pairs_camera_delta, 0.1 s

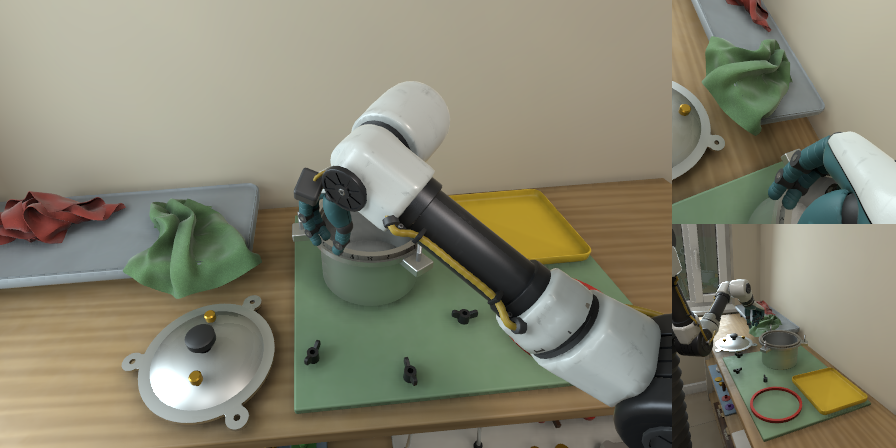R -10 23 549, 4 78 63, -66 -45 60, 20, tips 15 29 124, 24 64 126, 6 64 125, -10 40 66, -21 39 59. Base. Camera 1321, -5 -78 -62

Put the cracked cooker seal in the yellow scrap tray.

position x=+43 y=-5 z=+13 rotation rx=+0.4 ry=+8.6 rz=+6.8 grip=-1 thumb thumb_x=+0 thumb_y=+0 thumb_z=+0 index index_x=+0 index_y=+0 index_z=+0 middle middle_x=+0 middle_y=+0 middle_z=+0 ring ring_x=+0 ring_y=+0 ring_z=+0 little little_x=+0 little_y=+0 little_z=+0 | base forward=+0 left=+0 turn_left=+0.0
